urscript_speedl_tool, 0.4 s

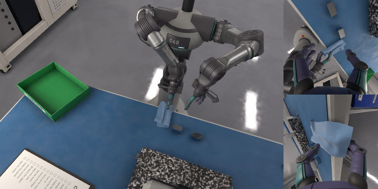R 135 755 534, -21 64 -73, 18 76 62, 42, tips 0 -27 96, 8 27 97, -8 27 97. L 206 631 460, -18 98 -8, -78 -19 -59, 58, tips 0 35 96, 8 -34 97, -8 -34 97. Camera 1622, 2 78 62, 100 -2 0

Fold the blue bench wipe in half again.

speedl(in_tool([-0.001, 0.025, -0.010, 0.45, 0.00, 0.00]), a=5) # right
rq_move(125) # right
set_thumb([0.000, 0.000, 0.000]) # right
set_index([0.000, 0.000, 0.000]) # right
set_middle([0.000, 0.000, 0.000]) # right
speedl(in_tool([-0.071, 0.109, 0.118, -0.35, 0.13, -0.70]), a=5) # left
rq_move(71) # left
set_thumb([0.000, 0.000, 0.000]) # left
set_index([0.000, 0.000, 0.000]) # left
set_middle([0.000, 0.000, 0.000]) # left
